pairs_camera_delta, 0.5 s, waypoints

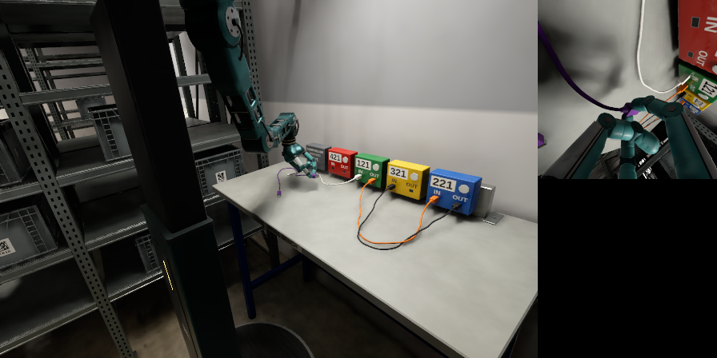R 172 -17 1101, 59 80 -9, 55 -48 -69, 24, tips 0 29 105, 14 8 150, -13 8 150. Base. Camera 479, -10 -92 -38

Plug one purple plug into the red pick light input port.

position x=+44 y=-16 z=+15 rotation rx=-4.7 ry=-43.4 rz=-17.6 grip=-15 thumb thumb_x=+0 thumb_y=+0 thumb_z=+1 index index_x=-15 index_y=-8 index_z=-9 middle middle_x=+14 middle_y=-9 middle_z=-9 | base forward=+0 left=+0 turn_left=+0.0
